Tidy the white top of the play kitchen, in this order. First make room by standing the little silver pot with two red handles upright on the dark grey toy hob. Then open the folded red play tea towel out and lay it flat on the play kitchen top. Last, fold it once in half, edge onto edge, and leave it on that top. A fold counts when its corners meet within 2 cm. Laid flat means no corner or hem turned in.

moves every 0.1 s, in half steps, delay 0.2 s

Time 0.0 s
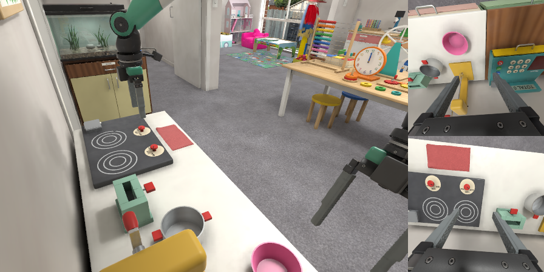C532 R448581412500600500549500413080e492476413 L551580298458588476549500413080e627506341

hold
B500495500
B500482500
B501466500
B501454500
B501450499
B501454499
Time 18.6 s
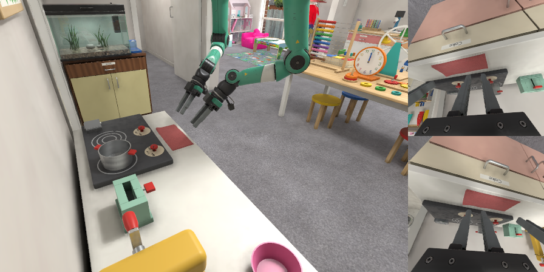C532 R472618487448572454567500426023e522550568 L489617457435572477533500406023e585549459

R462570484515500483500 L462570486506500480500
R466568485515498483500 L468568486508500480500
R479560490513498485500 L479560490506500482500
R489548494510500490500 L487550495505500485500
R496534499507500492500 L495536497
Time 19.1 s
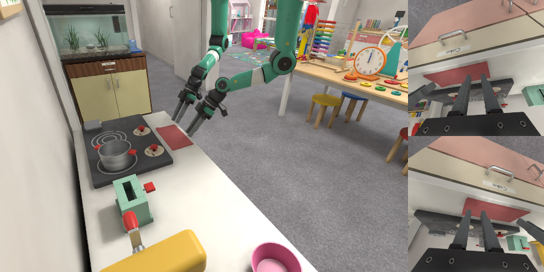C532 R465631484457581461567501426023e519552555 L483631455445581481533500406023e571552463

R500524500 L500524500
hold
hold
hold
R504504499500500500494 L502504502502500498493
R506502499500500500490 L501502504500500498490
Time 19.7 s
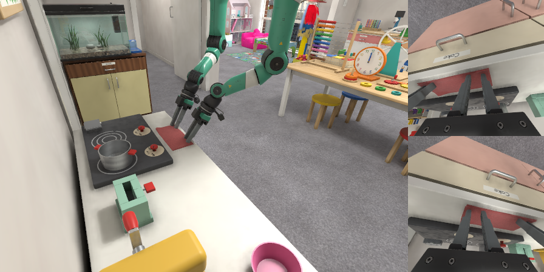C532 R465635483459583463568500426023e517552551 L482635454448583481533499405023e567552463

R507502496 L500502508
R506502499502500500494 L498502511
R507502496 L499502506500500500493
R505502497502500500495 L500502508502500500494
R507502494 L501502506500500500495
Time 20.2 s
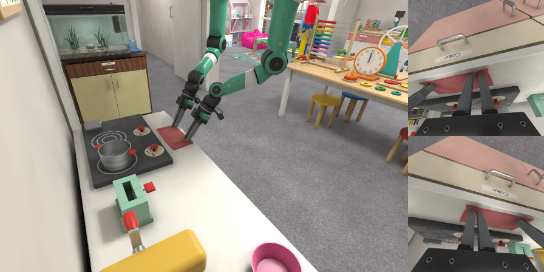C532 R466635482459583463568500426004e517552551 L482635455448583481533499405006e566552463

R507502494 L500502508
hold
hold
hold
hold
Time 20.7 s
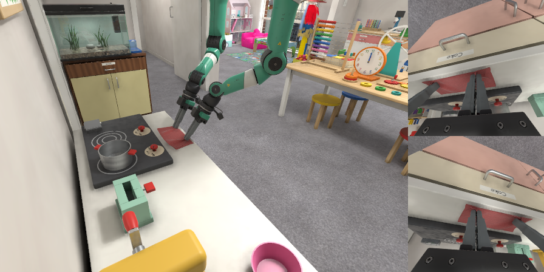C532 R467635481459584464568501426002e516552550 L481635457448583481533499405002e566552463

hold
R495474497493500506500 L495474497497500507500
R486444493486500513500 L486444493495500515500
R474414485483500518500 L475414487493500524500
R467402480482502520500 L467402480491500526500
R462394477482502520500 L464394477491500526500
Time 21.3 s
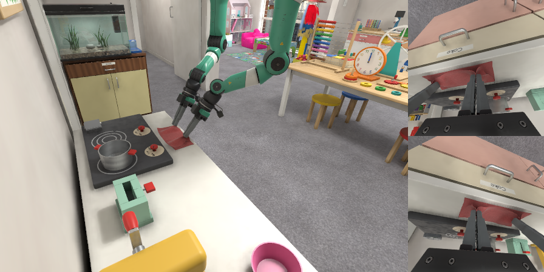C532 R465627480455579459568500426002e519552554 L479627456442579480532500405002e570552463

R463392479482500520500 L462392477491500526500
R463390479482500522500 L462390477491500526500
R463390481482502522500 L464390477489500525500
R465390481482502520500 L465390479491500524500
R466390483482502520500 L465390479491500524500
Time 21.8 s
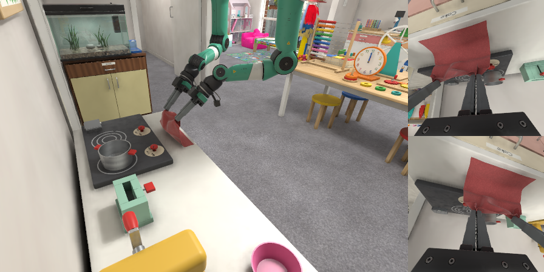C532 R457604476444565449567501426002e521551559 L471604451428565476532500405002e575551463

R466390483482502520500 L465390479491502526500
R468396484484504520500 L469396480491502524500
R477426488 L479428486494502518500
L490464492
R498490498498500502500 L498490498
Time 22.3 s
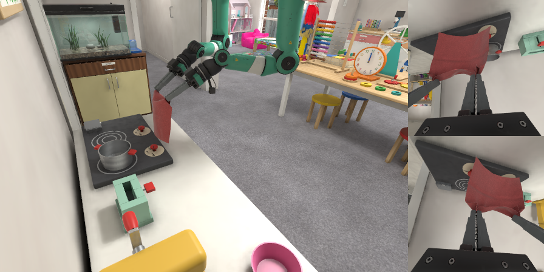C532 R450581472435550443566501425002e522551559 L464581447418550473531499405002e576551463

hold
hold
hold
hold
hold
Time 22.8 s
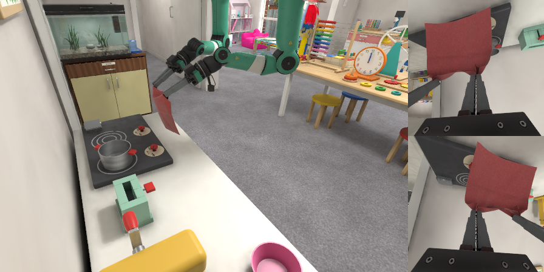C532 R450580472434549443566501425002e522551559 L464580446417549473531499405002e576551463

B500502500
B500507500
R500500500 B501516500
B502526500
B502536500
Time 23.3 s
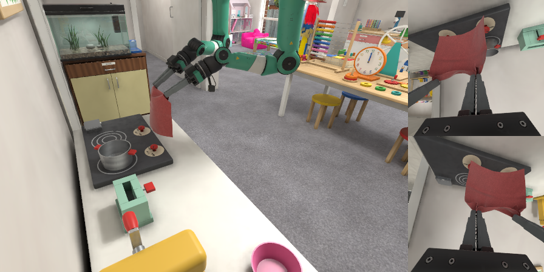C532 R451580469434549443566501425002e523551556 L465580444417549473531499405002e578551461

B502545500
B503553499
B503559499
B503564500
B503567500
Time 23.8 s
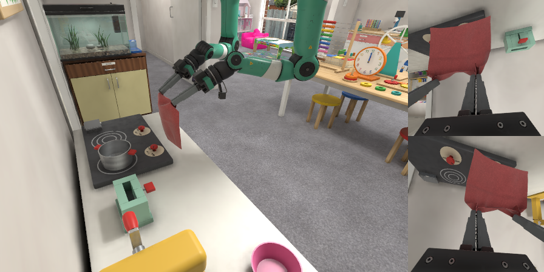C532 R462580447434549443566501425002e534551534 L476580422417549473531499405002e588551438

B504569500
B504569499
B504568499
B503566499
B503562500
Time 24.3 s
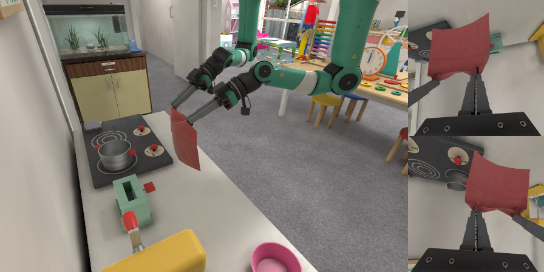C532 R478580415434549443566501425002e551551502 L493580389417549473531499405002e605551406

B503556500
B503549500
B502541500
B502533500
L498500502 B501523500
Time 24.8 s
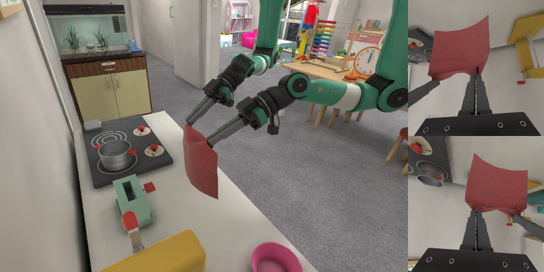C532 R491580389434549443566501425002e563551476 L505580363417549473530499405002e618551380

B501513500
hold
hold
hold
hold
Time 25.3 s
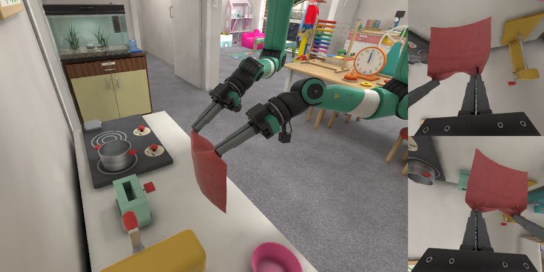C532 R494580383434549443566501425002e566551470 L508580358417549473530499405002e620551374

hold
hold
R470512484502500498500 L470512484500500498500
R440522468 L440522468501500496500
R415528455503500497500 L414528453501500496500
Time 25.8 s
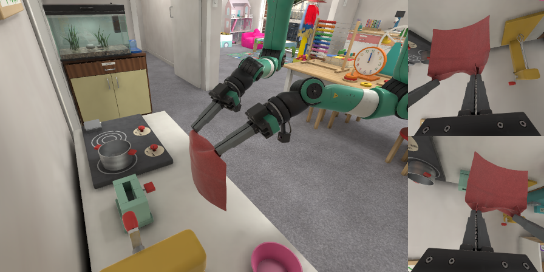C532 R493580383434550443566501425002e566551469 L507580358417549473530499405002e619551374

R412530453503500495500 L414530451503500495500
R416532452503500495500 L416532452503500493500
R421536457505500495500 L423534457503498493500
R459546478507500494500 L459546478502498491500
R503558503509500492500 L503558503504500489500
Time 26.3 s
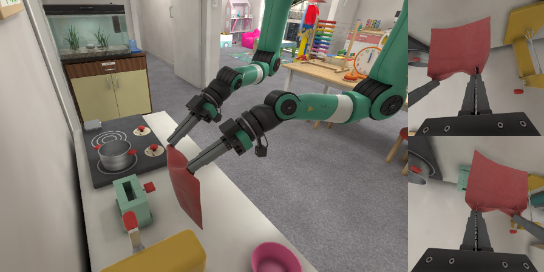C532 R474587372436553444566500425002e554551453 L488587347419553474531499405002e598551373

R549566527508500490500 L547566527503500487500
R569562536508500490500 L568562539503500487500
R577560543506500491500 L577558543504500489500
R577560545508500490500 L579558543504500489500
R575564543510500490500 L577564543505500487500
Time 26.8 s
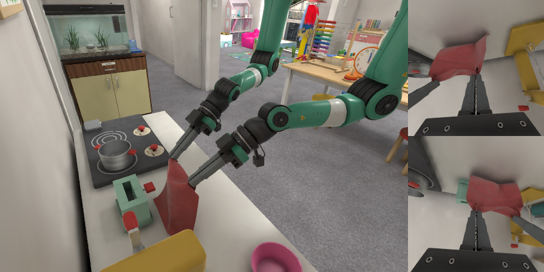C532 R482600377439560448566500425002e557552456 L496600352424560475531499405002e602552374

R574566540512500487500 L572568542505500485500
R571570538513500485500 L570572540506500480500
R569574538513500483500 L569574538506500480500
R568574539515500483500 L569574538508500478500
R565574537515500483500 L565572537508500478500
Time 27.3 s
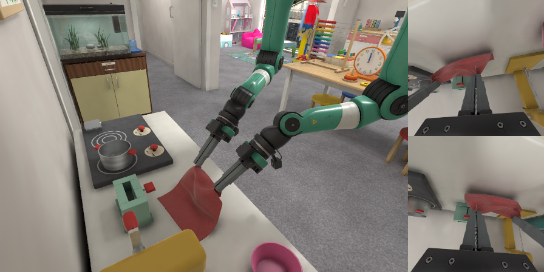C532 R498616386446570453565501424002e562552464 L512616361432570477531499405002e612552374

R557568529516500480500 L554568534509502476500
R545564519518500480500 L539564529509500474500
R527554502515500483500 L517554523508500478500
R515546493510500488500 L501546516505500487500
R507534492 L498536509
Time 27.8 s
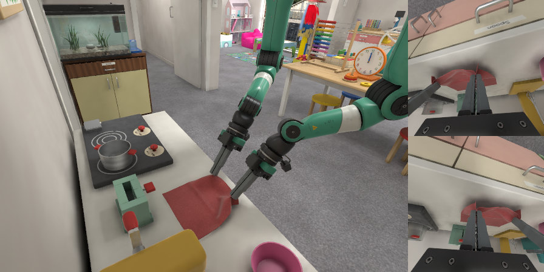C532 R510631392456582463565501424002e562552463 L523631368446582481531499405002e611552374

R504526499 L501526504
L504514501502500498500
R501506504
hold
hold
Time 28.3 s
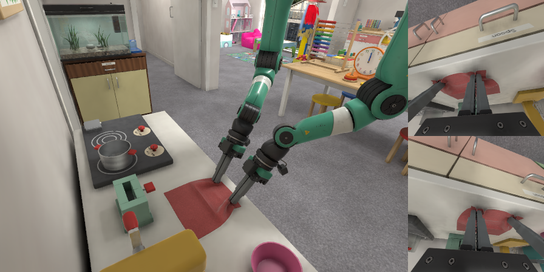C532 R511635391458583464565500424002e560552460 L523635369448584483531500405002e607552375

R499502504502500500510 L504504499500500500510
R499502506502500500511 L505502497500500500511
R496502509 L507502492
R495502513 L510502490
R492502522 L515502483
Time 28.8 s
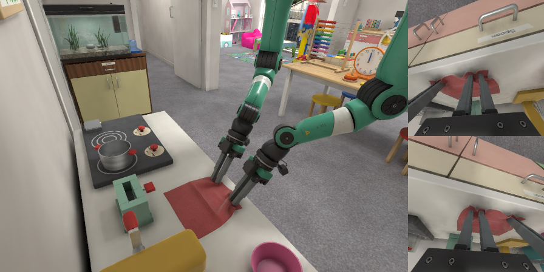C532 R510635391458583464565500424013e560552460 L523635368448583483531500405013e608552375

R490502529 L517502476
R487502533 L522502471
R485502536 L524502466
R484502538 L526502466
R484500538 L526498466
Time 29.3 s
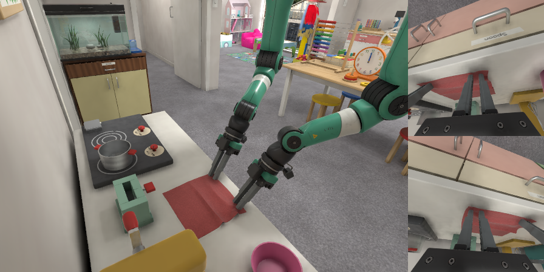C532 R508635397458584464566500424013e562552463 L527635363448583483531500405013e611552374

R488488531500500502500 L519488474498500500500
R494472520499500504505 L511472483497500505505
R501458504495500507500 L502458500495500507500
R507452494493500508511 L500452510496500509510
R516448486492500510500 L496448521496500511500
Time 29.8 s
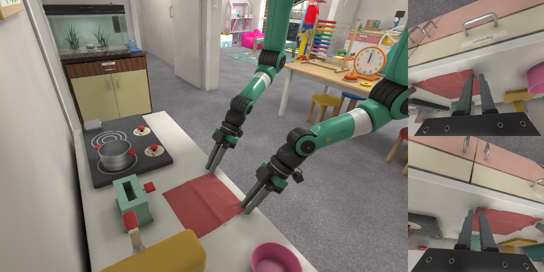C532 R506631402457582463566500425018e566552467 L530631359446582482531500405018e617552375

R519448482492500510500 L495448526497500513500
R516464486493500508500 L496464519
R507482492 L498482509
hold
hold
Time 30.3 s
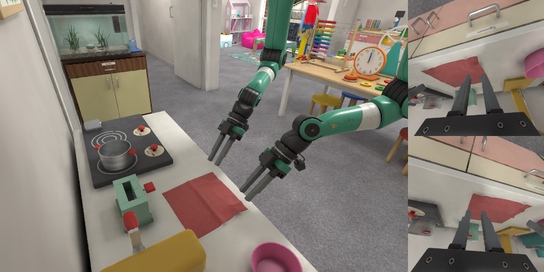C532 R509622400452578459566501425024e568551473 L530622363440578480531500405024e623551374

hold
hold
hold
L500502502
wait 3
R502530489505496495500 L492530512501494494500
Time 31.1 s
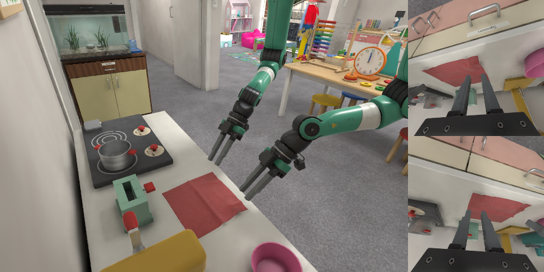C532 R509622400452578459566500425024e568551473 L530622363440578481531500405024e623551374

R502558479508492490500 L488556523504492489500
R497568478510494490500 L484566520505492487500
R495556487510496490500 L490556508505496487500
R499540496 L497542503
R500526498503500495500 L498528500
